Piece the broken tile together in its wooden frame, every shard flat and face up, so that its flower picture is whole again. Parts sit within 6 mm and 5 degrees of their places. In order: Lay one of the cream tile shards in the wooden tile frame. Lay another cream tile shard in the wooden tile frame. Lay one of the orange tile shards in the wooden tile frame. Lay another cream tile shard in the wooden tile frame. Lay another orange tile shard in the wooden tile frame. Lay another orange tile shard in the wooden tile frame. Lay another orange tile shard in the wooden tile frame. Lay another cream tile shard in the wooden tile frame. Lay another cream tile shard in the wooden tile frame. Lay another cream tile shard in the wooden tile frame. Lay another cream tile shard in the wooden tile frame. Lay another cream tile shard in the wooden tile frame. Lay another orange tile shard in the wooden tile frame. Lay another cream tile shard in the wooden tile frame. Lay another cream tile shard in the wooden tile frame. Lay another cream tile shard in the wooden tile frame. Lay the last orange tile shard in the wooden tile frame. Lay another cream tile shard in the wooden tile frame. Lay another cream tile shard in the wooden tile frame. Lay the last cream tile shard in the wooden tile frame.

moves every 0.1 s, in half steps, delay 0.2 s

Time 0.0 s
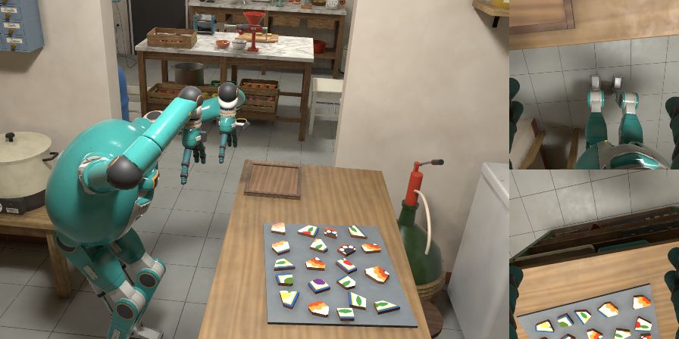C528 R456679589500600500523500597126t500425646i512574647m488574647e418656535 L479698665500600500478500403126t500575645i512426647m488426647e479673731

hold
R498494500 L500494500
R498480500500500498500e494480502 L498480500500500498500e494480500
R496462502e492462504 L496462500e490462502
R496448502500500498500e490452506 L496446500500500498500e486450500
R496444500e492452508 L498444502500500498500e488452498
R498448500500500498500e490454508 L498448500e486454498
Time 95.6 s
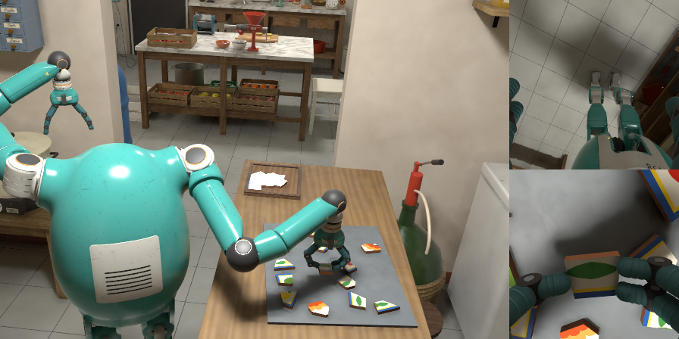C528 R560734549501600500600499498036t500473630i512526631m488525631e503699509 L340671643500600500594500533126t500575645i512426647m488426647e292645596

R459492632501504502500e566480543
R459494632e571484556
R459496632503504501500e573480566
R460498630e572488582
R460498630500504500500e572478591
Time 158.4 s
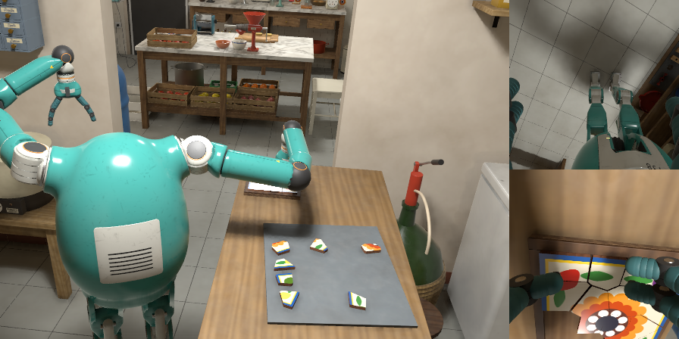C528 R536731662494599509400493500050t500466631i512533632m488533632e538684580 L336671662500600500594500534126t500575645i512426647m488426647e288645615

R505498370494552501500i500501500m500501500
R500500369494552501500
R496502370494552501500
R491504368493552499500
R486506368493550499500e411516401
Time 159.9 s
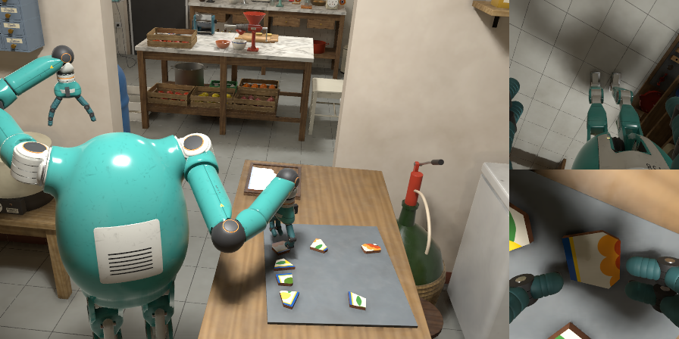C528 R531739580500600500457500590050t500466631i512533632m488533632e489693520 L336671662500600500594500533126t500575645i512426647m488426647e288645615

R496512500
R496520500
R497522499
R497522499
R498518501
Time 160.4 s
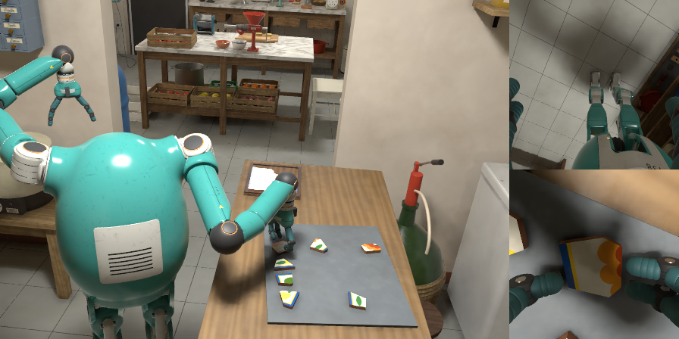C528 R531743580500600500457500590050t500466631i512533632m488533632e487695520 L336671662500600500594500534126t500575645i512426647m488426647e288645615

R500512500t500504498i500496498m500496498
Rt500500499i500495499m500495499
Ri500495499m500495499
Rt500501500i500499500m500499500
Rt500504500i500499500
R500500500t500505500
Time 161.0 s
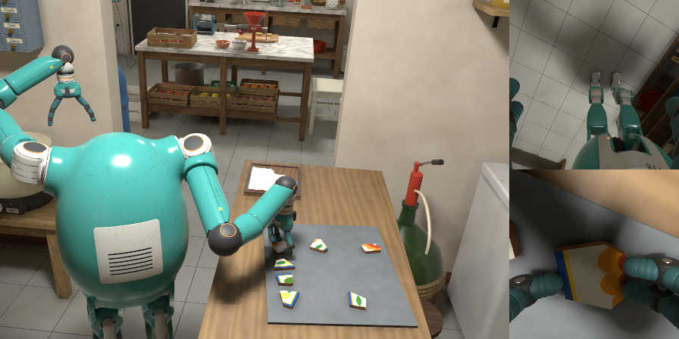C528 R530745580500600500457500590048t500466630i512531631m488531631e487696521 L336671662500600500594500534126t500575645i512426647m488426647e288645615

Rt500505499i500498499m500498499
R500498500t500505498
Rt500504498i500497498
R500498500i500497499
R500498500
R500496500
Rt500505499i500496499m500497499
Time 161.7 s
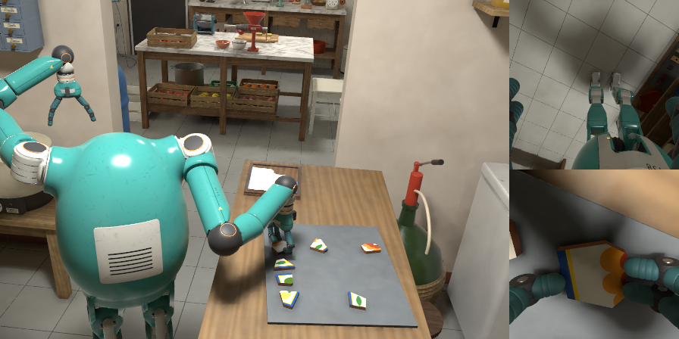C528 R530745580500600500457500590046t500468630i512531631m488531631e487696520 L336671662500600500594500534126t500575645i512426647m488426647e288645615

R500494500
R500490500t500506498i500495498m500496498
R501482502
R500474504t500507497i500494498m500495498e512492501
R502472513500496500500e518494505
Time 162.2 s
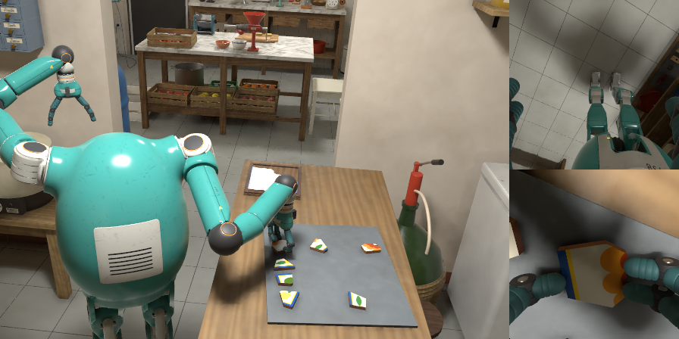C528 R530743581500600500457500590046t500468630i512531631m488531631e487694520 L336671662500600500594500533126t500575645i512426647m488426647e288645615

R503474523500494500500
R504478536500492500500t500508497i500493498m500493498
R506480548501490502500
R509484558501486502500
R510488564500484500500
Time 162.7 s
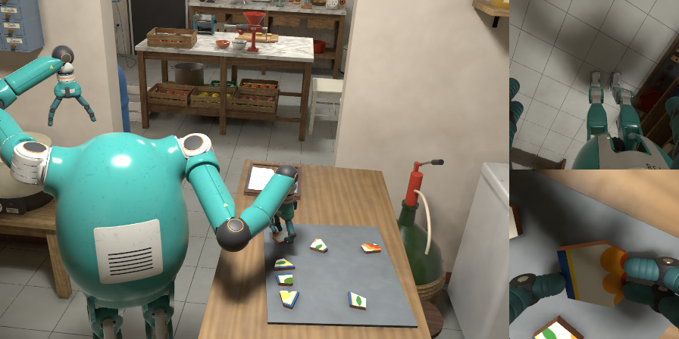C528 R531736587500600500452500588046t500468630i512531631m488531631e497692524 L336671662500600500594500533126t500575645i512426647m488426647e288645615

R510490571500484500500
R509490578500482500500
R510492584500480500500e569506568
R511494590500480500500
R513496594502480499500
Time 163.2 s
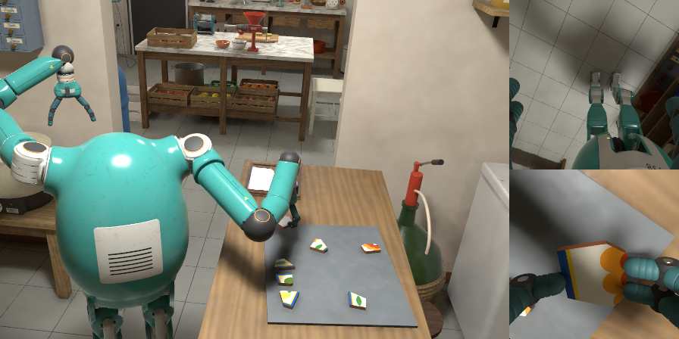C528 R534733606500600500439500579046t500468630i512531631m488531631e516692539 L336671662500600500594500533126t500575645i512426647m488426647e288645615

R514496600502478499500
R513496607500476500500
R513498612500474500500
R516498617502472499500e550462605
R516498619502472499500e541456605
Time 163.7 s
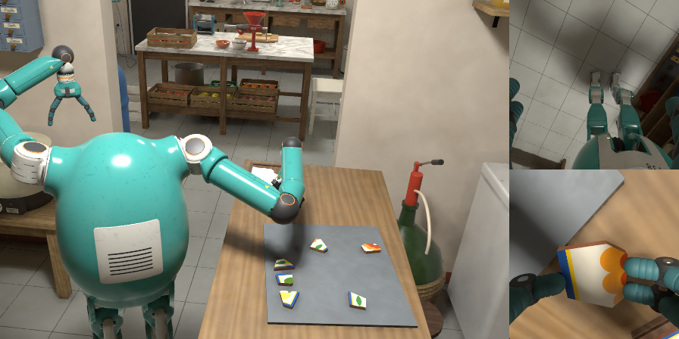C528 R537732634499600500423500564046t500468630i512531631m488531631e532690565 L336671662500600500594500534126t500575645i512426647m488426647e288645615

R515500622502472499500
R516504624502472499500
R518504627502472499500
R517508625502472499500
R516510617502472499500
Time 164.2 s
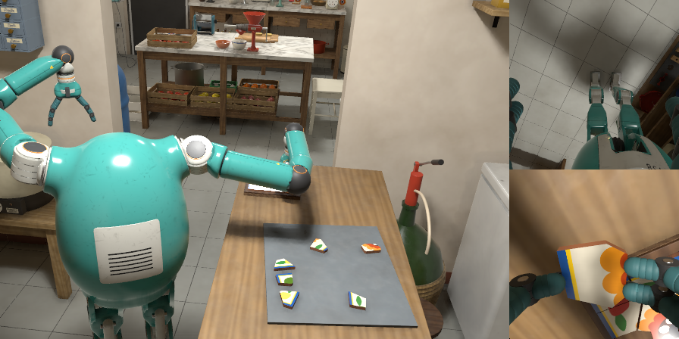C528 R542732667500600500409500542046t500468630i512531631m488531631e539681597 L336671662500600500594500533126t500575645i512426647m488426647e288645615

R514512609502474499500
R512516592502478499500
R509520578502482499500
R506524553503488501500
R501526529503492501500
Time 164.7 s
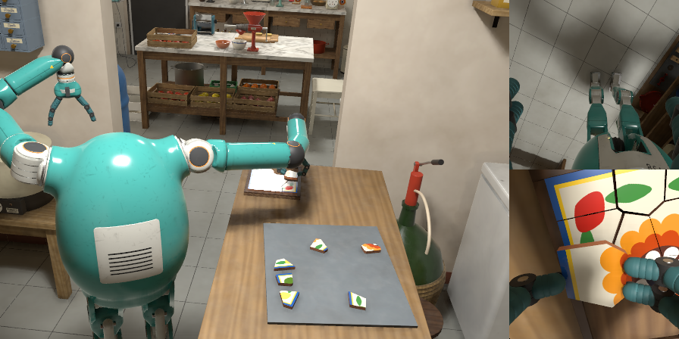C528 R546735696500600499402500520046t500468630i512531631m488531631e533677625 L336671662500600500594500534126t500575645i512426647m488426647e288645615

R499522512
hold
hold
hold
hold
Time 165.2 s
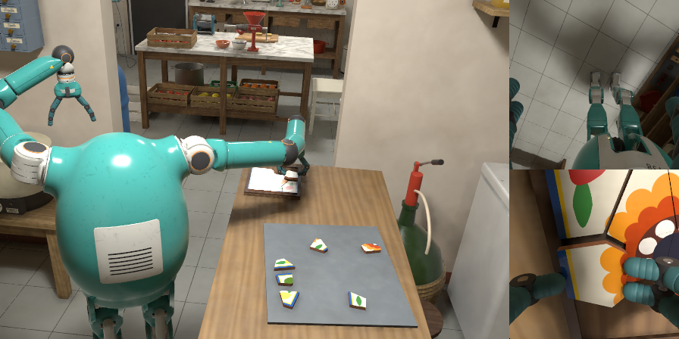C528 R546740702500600500401500515046t500468630i512531631m488531631e531680629 L336671662500600500594500533126t500575645i512426647m488426647e288645615

R501502497
R503502496498500501500
R502506499
R500508500
R496506497
R494504496
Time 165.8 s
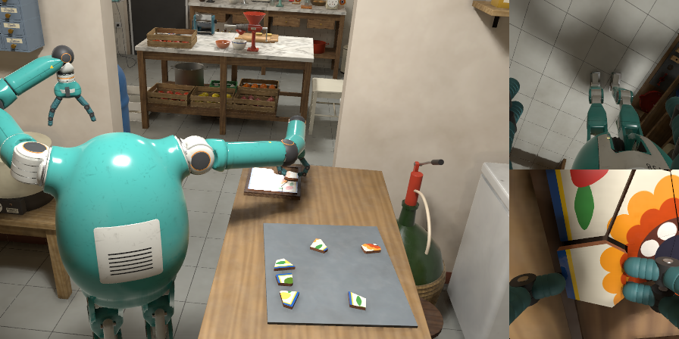C528 R547741702499600500401499515046t500468630i512531631m488531631e531680629 L336671662500600500594500534126t500575645i512426647m488426647e288645615

R496506497
R500508500
R502508499
R502506499i500494499m500495499
Rt500506497i500495499m500496500
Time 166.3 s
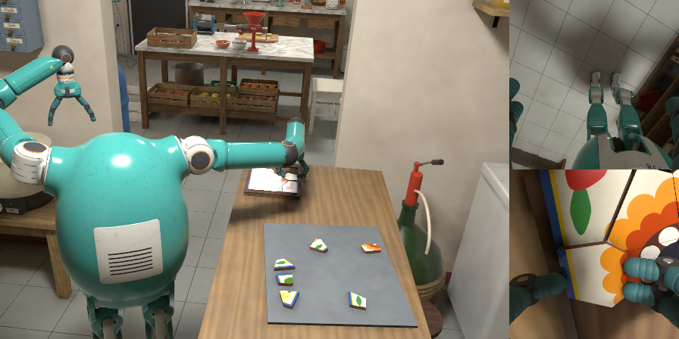C528 R546743701499600500401499515046t500468630i512531631m488531631e531681628 L336671662500600500594500534126t500575645i512426647m488426647e288645615

Rt500504498i500497500m500497500
R500496500t500501500i500499500m500499500
R500494500t500499501i500501500m500501499
R500494500t500498502i500502501m500502500
Rm500502501
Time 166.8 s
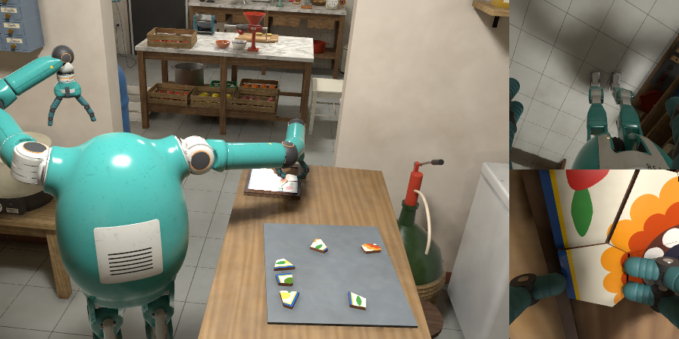C528 R546743701499600500401499515046t500468630i512532631m488531631e531681628 L336671662500600500594500533126t500575645i512426647m488426647e288645615

Ri500502502m500502502
Rt500499501
Rt500499501
R500494500
R499486498500502500500t500499500
R497476490500506500500
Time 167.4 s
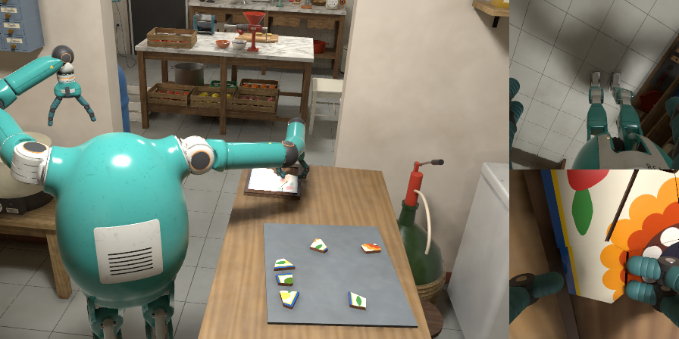C528 R546742701499600500401499515051t500466632i512534633m488534633e532681628 L336671662500600500594500534126t500575645i512426647m488426647e288645615

R497472472500514500500
R497474444500528500500e524488441
R493480419500542500500e530500416
R492482397498554501500e525512392
R490482380499562503500e519520381
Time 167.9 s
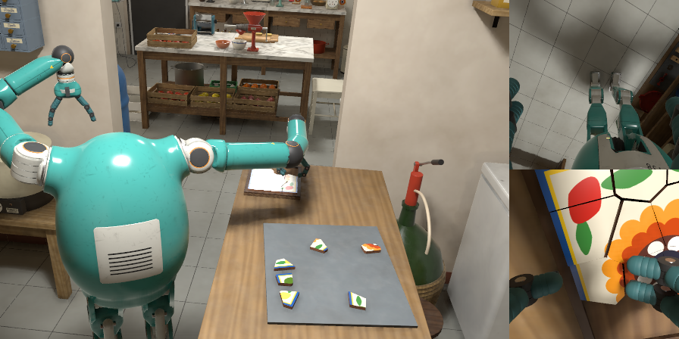C528 R545736692500600500405500531052t500465632i512534633m488534633e535678621 L336671662500600500594500534126t500575645i512426647m488426647e288645615

R491486368498568501500
R489484365500572500500t500501499
R487488361498572501500i500499499m500499499
R487492361498572501500t500501498i500498498
R485496362498572501500t500502500i500498500m500498500
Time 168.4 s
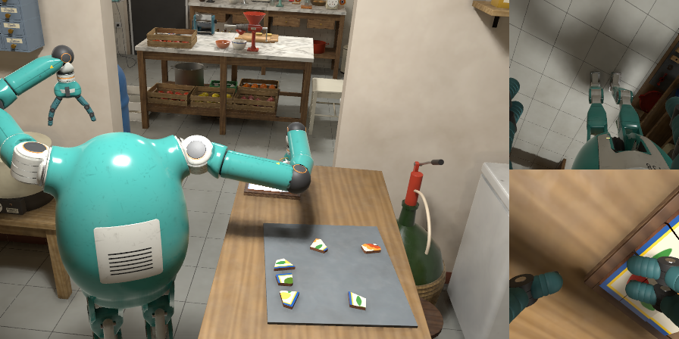C528 R542731655500600501446499584051t500466631i512534633m488534633e538685580 L336671662500600500594500534126t500575645i512426647m488426647e288645615

R485498362499572503500t500500499i500499498m500499498
R486498364497572504500t500501501i500499500m500499500
R486498364497572504500t500499500i500499499m500499499
R486500364498570501500t500501500
R488502368498570501500t500503499i500498499m500498499
